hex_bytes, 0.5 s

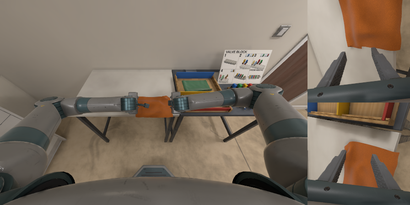R 133 595 463, 1 77 63, 1 63 -77, 62. L -123 596 462, -1 77 64, 0 64 -77, 62. Base. Head 0 52. Camera 687, 0 79 61, 100 0 0

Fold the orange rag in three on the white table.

811AA170BC02803803843800A9E70FBF77FF80283D800800800800800
